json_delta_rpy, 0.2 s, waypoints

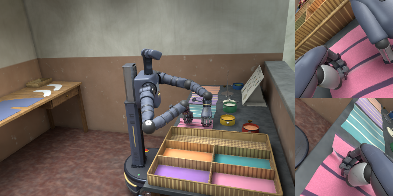R 348 -214 793, 0 0 -100, 16 99 0, 0, tips 15 53 117, 20 58 123, 4 57 122, -12 60 122, -28 62 109. L 488 -249 793, 0 0 -100, 16 99 0, 0, tips 15 -49 119, 20 -56 123, 4 -56 122, -12 -57 122, -28 -59 109. Base. Camera 405 -1879 1630, -19 92 -34, 98 17 -8

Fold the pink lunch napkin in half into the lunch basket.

{"right": {"position": {"x": 0.2, "y": -0.1, "z": -0.1}, "grip": 0.14, "thumb": {"thumb_x": 0.0, "thumb_y": -20.9, "thumb_z": 7.8}, "index": {"index_x": 1.2, "index_y": 3.5, "index_z": 1.6}, "middle": {"middle_x": 0.0, "middle_y": 5.1, "middle_z": 3.2}, "ring": {"ring_x": 0.0, "ring_y": 1.5, "ring_z": 0.0}, "little": {"little_x": 1.0, "little_y": 2.3, "little_z": 0.0}}, "left": {"position": {"x": 0.3, "y": 0.1, "z": -0.8}, "grip": 0.16, "thumb": {"thumb_x": -0.3, "thumb_y": 16.6, "thumb_z": 5.9}, "index": {"index_x": 1.0, "index_y": -7.5, "index_z": 2.5}, "middle": {"middle_x": 0.0, "middle_y": -6.0, "middle_z": 3.4}, "ring": {"ring_x": 0.0, "ring_y": -4.6, "ring_z": 0.0}, "little": {"little_x": 0.9, "little_y": -4.6, "little_z": 0.1}}}
